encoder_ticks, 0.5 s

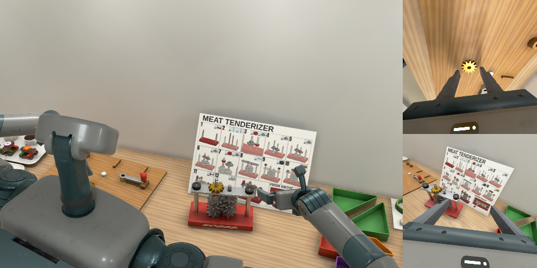R joints 95 77 -98 128 -111 31 -157, 608 -273 228, 65 53 -54, 63 -78 0, 128. L joints 77 82 -90 114 -86 62 -33, 500 427 52, 16 -30 -94, 89 46 0, 62. Torso joints 731. Base. Camera -460 -565 1169, 73 39 -57, 49 -87 2
3127,2921,929,3501,787,2405,265,128,2923,2976,1024,3347,1066,2751,1675,62,731,0,0,2048

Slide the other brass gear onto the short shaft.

3127,2921,929,3501,787,2405,265,128,2903,2970,1014,3341,1052,2725,1674,62,731,0,0,2048
